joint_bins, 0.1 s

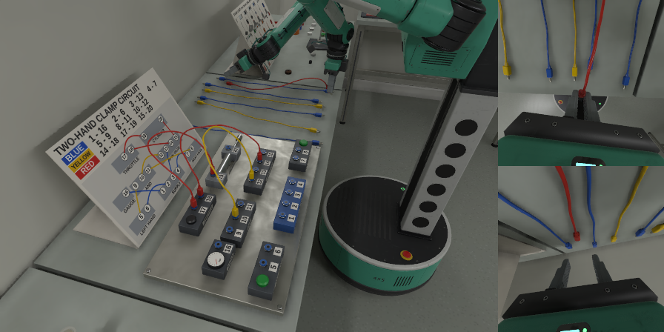R joints 78 17 -107 81 22 -65 -81, 767 -56 66, 80 -8 -59, 10 100 0, 44. L joints 108 5 -128 126 83 -51 110, 343 7 81, 0 1 -100, -14 -99 -1, 12. Torso joints 657. Base. Camera 291 1210 684, 23 -73 -65, -96 -29 -1

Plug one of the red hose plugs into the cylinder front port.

127 127 128 126 128 128 129 53 128 128 128 128 128 128 128 0 128 128 128 128
